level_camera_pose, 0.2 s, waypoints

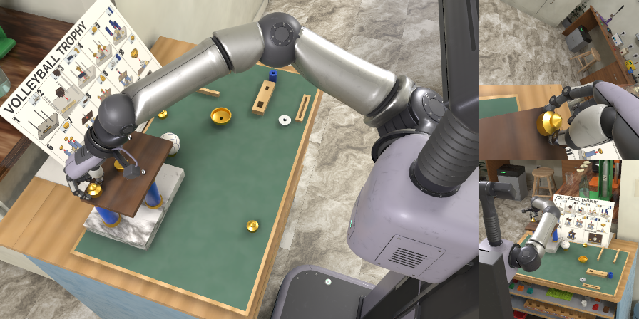R -292 688 402, 0 100 0, -96 0 -28, 2, tips 0 30 104, 26 52 105, 6 38 58, -9 35 52. Base. Camera 866, 0 83 56, 100 1 0
R427672350500600500404500472002t500500500i500500500m500500500r500500500 B500500500

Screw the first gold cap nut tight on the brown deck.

R427672350500600500404500471000t511507498i492491497m500500499
